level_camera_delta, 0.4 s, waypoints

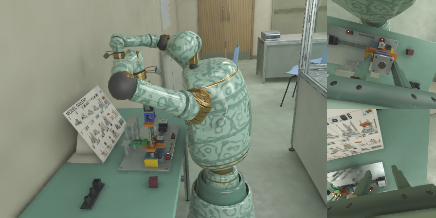R -269 406 1514, -1 100 -1, 14 1 99, 50. L -100 428 1125, 21 98 -3, -15 0 -99, 50. Base. Camera 704, -3 37 93, 100 8 0

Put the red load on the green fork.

R501500500500501499500 L494468490500500499500 B500500500
